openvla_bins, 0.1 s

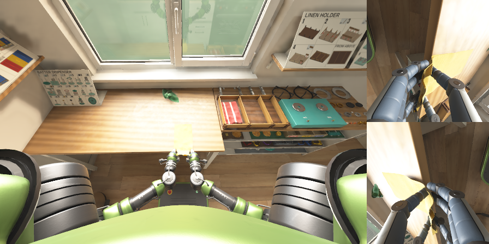R 49 224 854, -12 -6 99, -7 100 5, 0, tips 0 -5 147, 12 7 148, -12 7 148. L -51 221 853, 13 -6 99, -7 -100 -5, 0, tips 0 6 147, 12 -6 149, -12 -8 148. Base. Head 0 58. Camera 1645, 0 -53 -85

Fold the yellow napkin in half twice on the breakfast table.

128 128 128 128 128 128 1 128 129 126 128 126 127 128 126 126 128 128 128 128 128 128 0 128 124 126 128 132 126 128 128 127 128 128 128 128 128
